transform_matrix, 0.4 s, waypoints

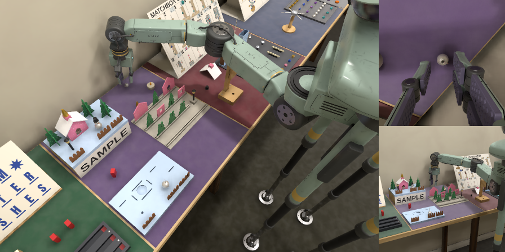R 903 -8 47, 8 -1 -100, 91 41 7, 30. Base. Camera 305 590 827, 25 -52 -82, -90 -44 0
matrix: -0.405 0.911 0.077 0.903 0.914 0.407 -0.006 -0.008 -0.037 0.067 -0.997 0.047; gripper: 0.030
base: 0.000 0.000 0.000

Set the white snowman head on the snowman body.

matrix: -0.793 0.605 0.070 0.905 0.605 0.796 -0.025 -0.006 -0.071 0.022 -0.997 0.043
